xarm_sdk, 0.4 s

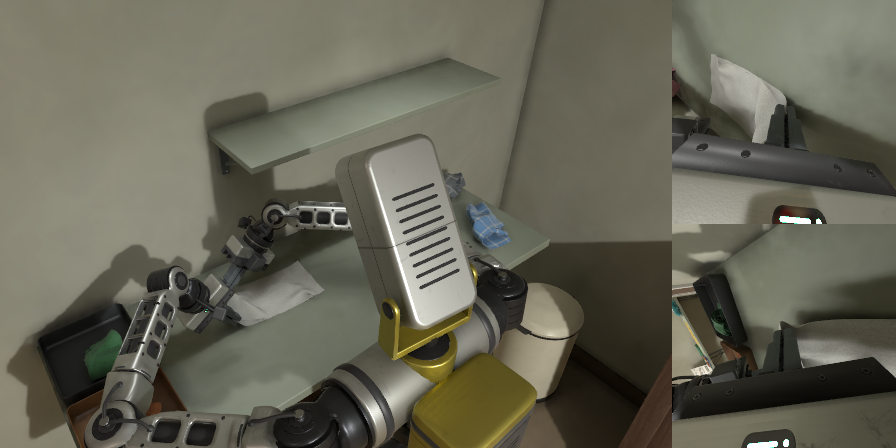R 556 70 49, 10 66 -74, 2 -75 -66, 2. L 477 101 31, -3 -57 -82, 3 82 -57, 2. Base. Camera -303 468 917, 61 -52 -60, -65 -76 0
right.set_servo_cartesian([556.4, 70.3, 48.7, -138.2, -5.0, -3.0])
right.set_gripper_position(18)
left.set_servo_cartesian([477.2, 100.8, 31.3, -145.2, -0.2, 177.5])
left.set_gripper_position(19)
base.move(0.0, 0.0, 0.0)

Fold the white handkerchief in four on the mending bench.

right.set_servo_cartesian([556.6, 67.5, 53.6, -137.5, -4.9, -3.0])
right.set_gripper_position(37)
left.set_servo_cartesian([475.3, 97.0, 39.4, -145.7, 0.8, 177.0])
left.set_gripper_position(0)
